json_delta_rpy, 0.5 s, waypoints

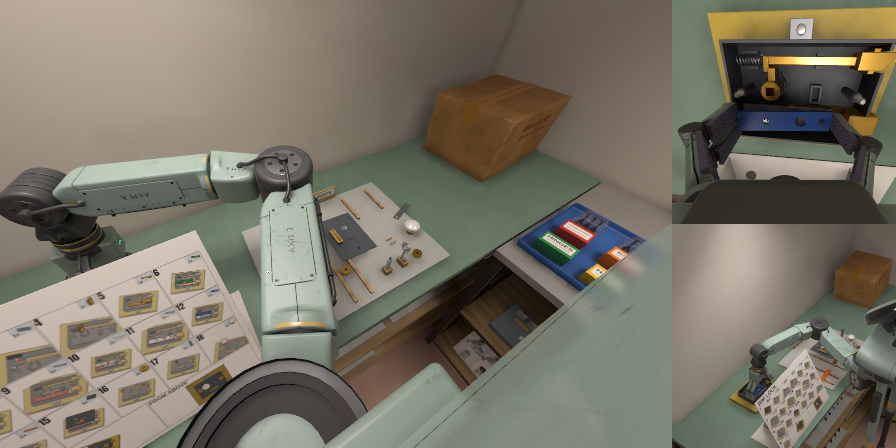R 685 237 55, 1 12 -99, 2 -99 -12, 108. Base. Head -30 48. Camera 224 -39 543, 58 -34 -74, -50 -87 0

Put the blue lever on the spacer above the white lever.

{"arm": {"position": {"x": 0.0, "y": 0.0, "z": -1.0}, "rotation": {"roll": 0.3, "pitch": -0.3, "yaw": -0.5}, "grip": 1.00}, "base": {"forward": -0.1, "left": 0.0, "turn_left": 0.0}}
